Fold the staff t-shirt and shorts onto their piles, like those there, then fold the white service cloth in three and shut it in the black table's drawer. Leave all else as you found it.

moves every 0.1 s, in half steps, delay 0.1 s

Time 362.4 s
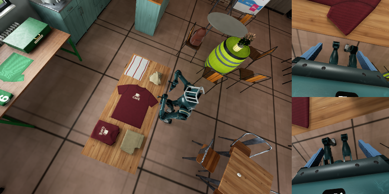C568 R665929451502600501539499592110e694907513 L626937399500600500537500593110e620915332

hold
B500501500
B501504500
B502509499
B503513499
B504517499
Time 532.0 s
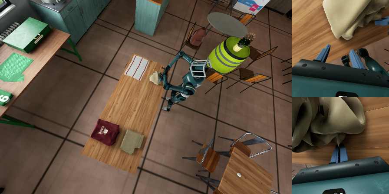C568 R651980538480596481527524593003e707877584 L633949493495600506586501551059e626856425

R517492518490490505500 L532548520508470503500
R514492516491492504500 L524538518508476503500
R511494509493494503500 L516530512505484503500
R506498506 L507516507502492501500
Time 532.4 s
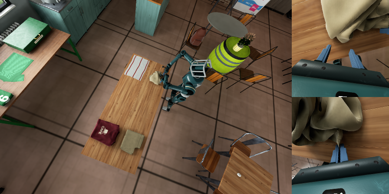C568 R654978542479594472520532593003e714876588 L639958497491599510575500567058e627863430

hold
R500500500 L500500500
hold
hold
L498508503500498500500
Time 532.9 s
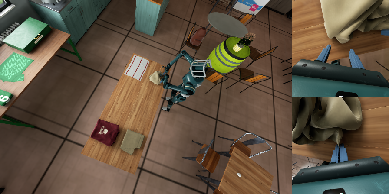C568 R655978542478593472519532593003e715876589 L640960498491599510573500568058e627865432

L495516511500496500500
L495528518498494499500
L493536522498494499500
L493542519498494499500
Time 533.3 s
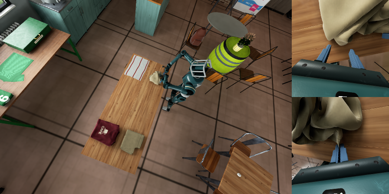C568 R655978542478593472519532593003e715876589 L639964501491599509571500571058e628868434

L492544516498492499500
L492544512498494499500e512530522
L493544507498496499500e512530515
L495546504e511528512
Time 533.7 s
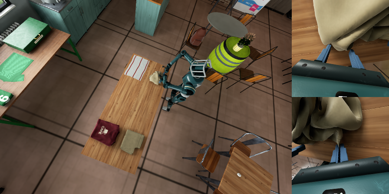C568 R655978542478593472519532593003e715876589 L637974504492599507567500574058e631875439

L495546504
L496538502
L497528501
L500516500
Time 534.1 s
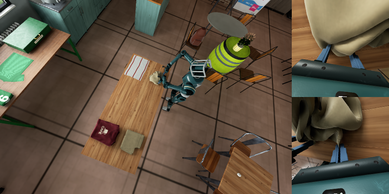C568 R655978542478593472519532593003e716877589 L637982504492599507567500574058e633882442

hold
hold
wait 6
L500504500
hold
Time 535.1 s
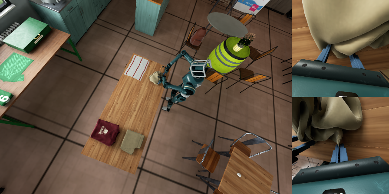C568 R655978542478593472519532593003e716877589 L637984504492599507567500574058e634883442

L500504500
hold
L500504500
L500504500
L500504500
L500504500500500500493
